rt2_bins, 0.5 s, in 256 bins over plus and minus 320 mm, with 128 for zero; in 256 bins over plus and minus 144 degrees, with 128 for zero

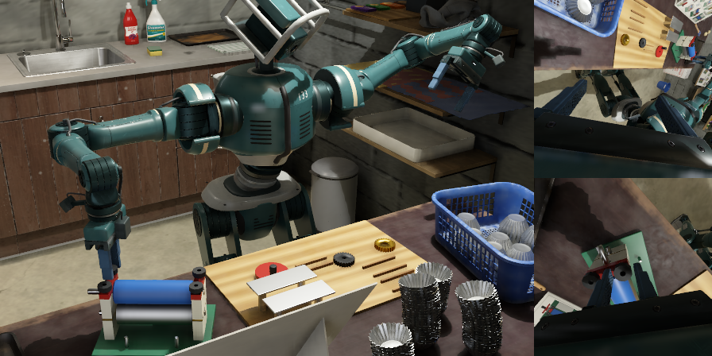R 396 -525 148, 1 1 -100, -84 54 0, 34. L 264 420 346, 10 -61 -79, -2 -79 61, 110. Base. Camera 1522 -715 851, -82 39 -42, 43 90 0

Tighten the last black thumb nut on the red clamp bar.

0 127 128 129 127 128 182 176 128 128 128 128 128 128 0 128 128 128
